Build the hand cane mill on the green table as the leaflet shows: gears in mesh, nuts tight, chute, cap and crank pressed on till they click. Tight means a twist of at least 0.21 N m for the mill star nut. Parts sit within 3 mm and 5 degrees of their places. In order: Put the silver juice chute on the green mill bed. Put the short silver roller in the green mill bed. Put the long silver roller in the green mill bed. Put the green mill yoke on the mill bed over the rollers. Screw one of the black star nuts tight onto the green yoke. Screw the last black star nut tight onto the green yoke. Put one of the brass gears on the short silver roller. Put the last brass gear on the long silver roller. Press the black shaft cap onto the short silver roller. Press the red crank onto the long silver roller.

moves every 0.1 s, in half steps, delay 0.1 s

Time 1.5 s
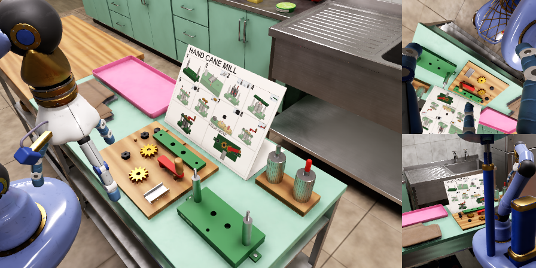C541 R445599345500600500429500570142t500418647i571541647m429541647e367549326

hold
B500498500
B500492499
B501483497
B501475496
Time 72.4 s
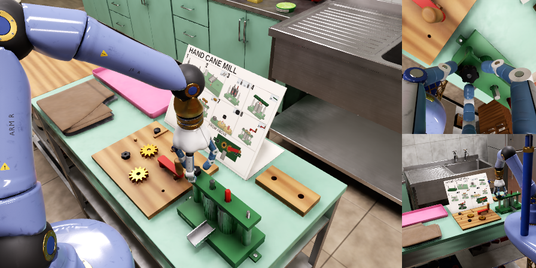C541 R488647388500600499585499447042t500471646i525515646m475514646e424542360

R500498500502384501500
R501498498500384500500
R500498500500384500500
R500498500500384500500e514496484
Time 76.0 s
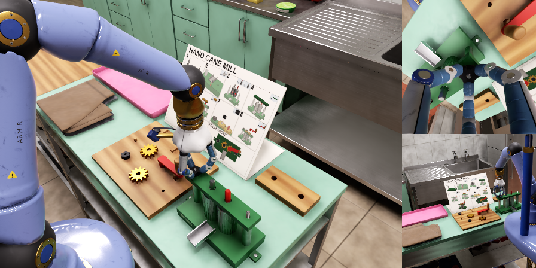C541 R488647388500600500560500580021t500481645i516509645m484509645e433538351

R500500500500616500500e480508521
R500498500500616500500i490494495
R498500499500616500500m509495496
R500500500500616500500t500507497i491494495e476510526
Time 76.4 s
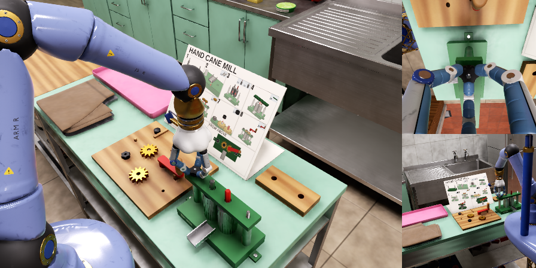C541 R488647388500600500600500494021t500482646i516509646m484509645e428540356

R500500500500616500500t500506497m508495496
R500500500500616500500i492495496m507495496
R500500500501616498500t500505497e469520534
R500500500500616500500
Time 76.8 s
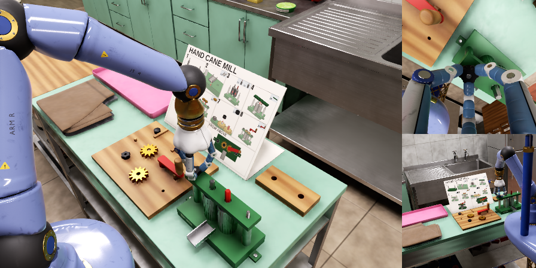C541 R488647388500600500560500420021t500481645i516509646m484509645e423544363

R499500502500616500500t500507497i491495495m508495496
R499500502498618499500t500508497i489494494m510494495
R499500502498608499500t500507498i491495496m508495496
R499500502500570500500t500502499i497498499m503498499
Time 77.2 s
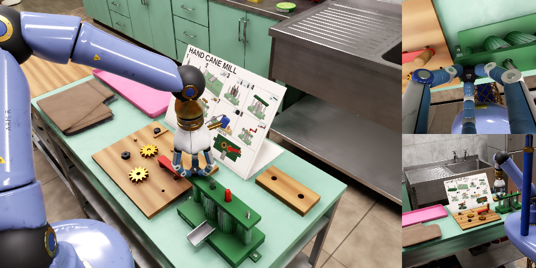C541 R488648388500600499488499401021t500482645i516509645m484509645e418548369

R500500500500528500500t500499500i501500500m499500500
R500500500500504500500t500498500m498500500
R500500500500488500500t500498500i501501500m498500500
R500500500500448500500t500497500i501501500m498500500
